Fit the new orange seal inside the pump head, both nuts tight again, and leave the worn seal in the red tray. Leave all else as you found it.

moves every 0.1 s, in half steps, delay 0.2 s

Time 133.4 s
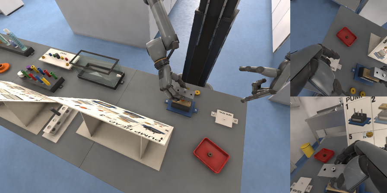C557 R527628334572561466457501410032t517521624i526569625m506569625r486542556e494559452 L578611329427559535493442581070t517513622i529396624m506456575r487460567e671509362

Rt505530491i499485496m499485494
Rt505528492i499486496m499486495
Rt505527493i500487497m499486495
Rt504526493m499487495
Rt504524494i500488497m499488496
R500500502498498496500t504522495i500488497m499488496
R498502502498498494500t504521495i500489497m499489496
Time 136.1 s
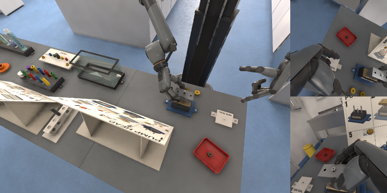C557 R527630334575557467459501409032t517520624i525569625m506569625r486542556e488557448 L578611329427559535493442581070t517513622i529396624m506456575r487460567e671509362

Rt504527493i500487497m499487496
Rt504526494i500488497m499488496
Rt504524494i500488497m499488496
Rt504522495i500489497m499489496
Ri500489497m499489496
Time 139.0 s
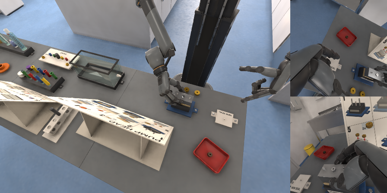C557 R527636334576555466459501409032t517520624i526569625m506569625r486542556e485554440 L578611329428560535493443582069t517512622i529397624m506456575r487460567e671509362

R486482507t501499500i500502500m500501500 L452522531482506471500t500487500i499508499
R471472514t501499500i500502500m500502500 L446524536480506467500t499488500i499508499
R457464521t501498500i500503500m500502500 L446526538480508465500t500490500i499511500
R444456526t500495500i501508500m500507500r500499503 L446526538480508465500t500493500i499512500
R434448531t500491499i501512499m500511499r500498506 L446526536480508465500t500497500i499510500
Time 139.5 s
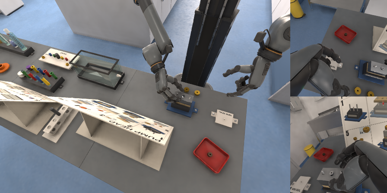C557 R523632336576555466459501409037t517518624i526571625m506572625r486542556e482553444 L567617337446580528485459590037t517488624i527413625m506456575r487460567e666520360

R429448541t500491499i501512499m500512499r500498506 L446526536480508465500i500505500
R425452549r500499506 L446528538480508465500i500503500e418578506
R428464559t500498500i500503500r500500504 L446528538480506467500t500501500i500503500e410572508
R429472569r500500503 L446528536480506467500t500496499i499507499m500500499r500500499e405566513
R429476573 L446532536482506467500t500499500i500499500m500500501r500500501
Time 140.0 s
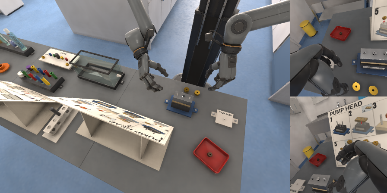C557 R504619347576555466458501409061t517507623i527586624m506585624r487540564e466543456 L554625346476596514483482597027t517483624i526425625m506456575r487460567e648542361

R429476573r500500501 L450538535484506471500i500497500m500500501r500500501
R429476571 L456552533489504483500
R434478567 L462564527495502492500i500499500
R450484554 L471560520r500500499
R466488536 L481544513
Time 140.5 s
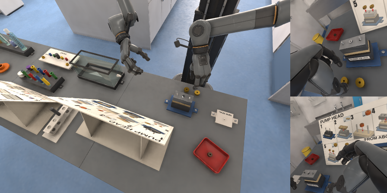C557 R482612367576555466458501409062t517507624i527586624m506586624r487540566e451521465 L540639355500600500485500599026t517483624i526425625m506456575r487460567e620558368

R485494517 L492524507e482504501
R496498504 L498508502
hold
hold
hold
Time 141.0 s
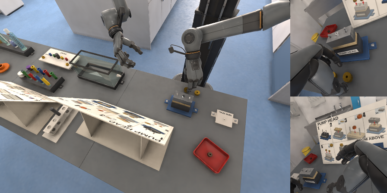C557 R478611372576555466458501409062t517507624i527586624m506586624r487540566e449516467 L537645357500600500485500599026t517483624i526425625m506456575r487460566e615559369

hold
L500508500
L500518500
L498528500
L500532500
L500526500
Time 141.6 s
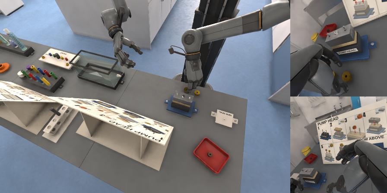C557 R478611372576555466458501409062t517507624i527586624m506586624r487540566e449517467 L537648357500600500485500599026t517483624i526425625m506456575r487460566e613560370

L500516500
R500500500
L500502500
Lt500497500i500502500
Lt500491500i499508500
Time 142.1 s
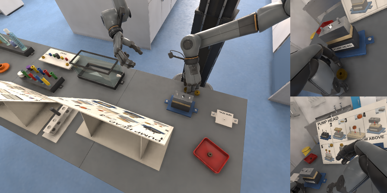C557 R478611372576555466458501409062t517507624i527586624m506586624r487540566e449517467 L537653357500600500485500599026t517483624i526425625m506456575r487460566e611560371

Lt500488500i499512500
Lt500498500i500502500m500500499
Lt501491498i499508498m500500498r500500499
Lt502484495i499516494m500500497r500500497
Lt502477493i498522492m500500497
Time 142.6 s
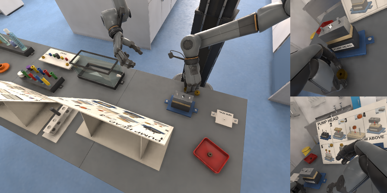C557 R478611372576555466458501409062t517507624i527586624m506586624r487540566e449517467 L537653357500600500485500599014t517474624i525433625m506456575r487460566e611560371

Lm500500497r500500497
Lt504479494m500500497r500500497
Lt506479494m500500497r500500497
Lm500500497r500500497
L500498500t507480493m500500497r500500497
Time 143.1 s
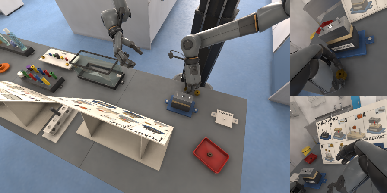C557 R478611372576555466458501409062t517507624i527586624m506586624r487540566e449517467 L537653357500600500485500599008t513471623i525436624m506456569r487460561e611560371

L500494500
L500488500m500500497r500499498
L500474500
L500462500
L500464500m500499498r500499499
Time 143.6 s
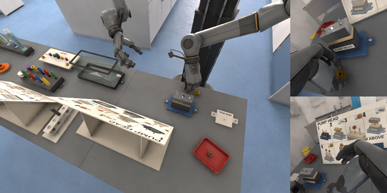C557 R478611372576555466458502409062t517507624i527586624m506586624r487540566e449517467 L537651357500600500485500599008t515471623i525436624m506456565r487459558e612560371

L500472500e509496489
L500484500
hold
hold
L498484498500494500500
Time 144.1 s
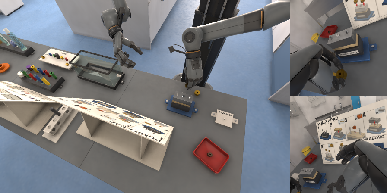C557 R478611372576555466458501409062t517507624i527586624m506586624r487540566e449517467 L537644357500600500485500599009t515471623i525436624m506455563r487458557e615559369

L494466494500486500500
L489444489500476500500t507480494i498521492r500499500
L485428483500468500500
L476426474500462498500e468504506
L467434464498460498500e450504501
L459450453498460498500e436502500
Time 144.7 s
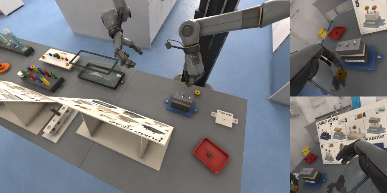C557 R478611372576555466458501409062t517507624i527586624m506586624r487540566e449517467 L535632354499600500469499595009t516471623i525436624m506455563r486457557e614560371

L452468447500462498500e426498501
L455486451500462500500e424492499
L461498459500464500500
L472504470500472500500
L483504481498482500500
